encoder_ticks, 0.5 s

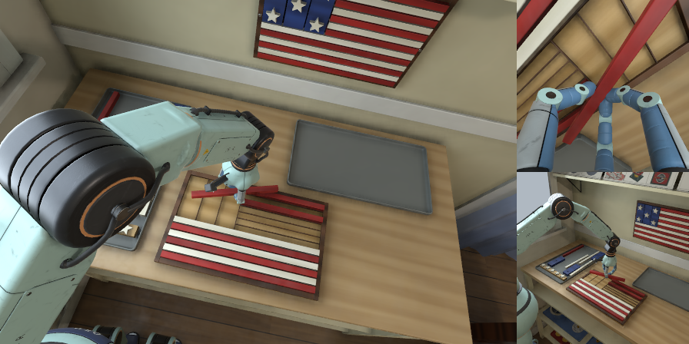R joints 30 47 85 6 48 -51, 491 -279 910, -2 6 -100, 96 29 0, 10, tips 0 -18 146, 6 8 142, -7 8 142. Torso joints 320. Base. Camera 160 -308 1647, 47 -3 -88, 14 -99 10
2393,2580,3010,2117,2598,1464,10,0,-18,146,6,8,142,-7,8,142,320,0,0,2048

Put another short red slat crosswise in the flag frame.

2504,2624,2925,2117,2656,1532,0,0,-2,139,-3,-2,135,2,-1,136,320,0,0,2048
